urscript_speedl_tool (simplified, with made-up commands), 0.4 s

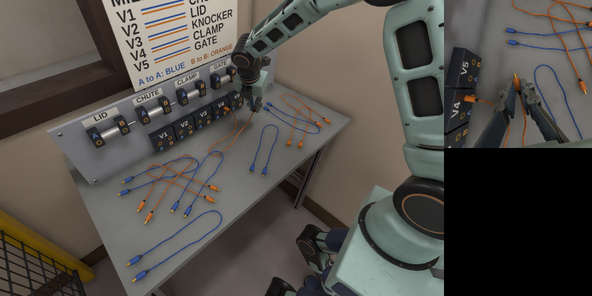R 107 511 698, 19 91 37, 89 0 -45, 12. Camera 1420, -3 72 69, 100 4 0

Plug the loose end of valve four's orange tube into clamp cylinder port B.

speedl(in_tool([-0.039, -0.051, -0.196, 0.50, -0.01, -1.13]), a=5)
rq_move(255)
